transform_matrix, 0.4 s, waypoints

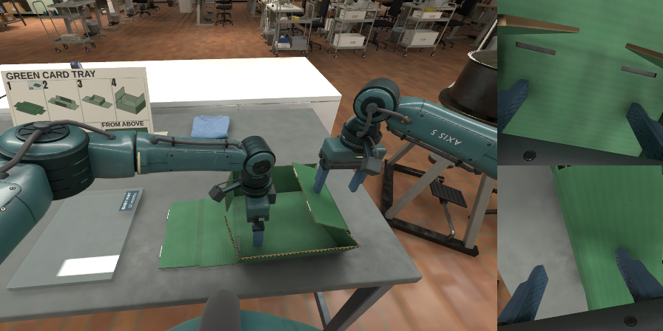R 441 -242 117, 0 7 -100, -1 100 7, 76. L 439 -56 15, 0 0 -100, 100 0 0, 110. Base. Head -6 41. Camera 111 -8 488, 75 -7 -66, -10 -100 0
right matrix: -1.000 -0.010 -0.002 0.441 -0.010 0.997 0.071 -0.242 0.001 0.071 -0.997 0.117; gripper: 0.076
left matrix: -0.005 1.000 0.001 0.439 1.000 0.005 -0.005 -0.056 -0.005 0.001 -1.000 0.015; gripper: 0.110
base: 0.000 0.000 0.000
head: -0.099 0.721

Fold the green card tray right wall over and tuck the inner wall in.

right matrix: -1.000 -0.002 0.000 0.442 -0.002 1.000 0.000 -0.236 0.000 0.000 -1.000 0.097
left matrix: -0.007 1.000 0.001 0.438 1.000 0.007 0.002 -0.053 0.002 0.001 -1.000 0.007
